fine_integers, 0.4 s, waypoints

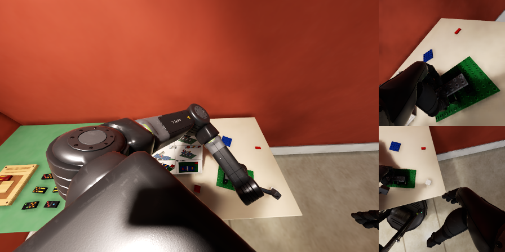R 333 -330 297, -57 29 -77, 81 8 -57, 96, tips 15 -12 123, 21 106 124, 4 106 125, -13 107 122, -28 104 102. L 343 -15 65, 0 0 -100, -90 -43 0, 5, tips 18 -33 106, 18 -61 107, 7 -43 74, -10 -41 66, -22 -39 60. Base. Head 40 52. Camera 49 45 722, 47 40 -79, 64 -77 0
33260,-33002,29736,-17608,-17271,2798,9600,1495,-1204,12306,2110,10566,12423,396,10634,12532,-1254,10670,12162,-2815,10437,10222,34324,-1492,6494,-26549,16781,-2,462,1774,-3255,10627,1850,-6105,10741,659,-4330,7434,-979,-4054,6604,-2157,-3892,5972,0,0,0,6969,9082

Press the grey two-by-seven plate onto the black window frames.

33282,-33002,29730,-17618,-17278,2805,9600,1492,-1200,12307,2112,10562,12425,393,10631,12533,-1256,10666,12164,-2816,10434,10224,34289,-1693,6282,-26473,16897,12,496,1779,-3244,10637,1849,-6150,10757,674,-4343,7399,-982,-4039,6541,-2139,-3894,5980,-10,9,0,6962,9085
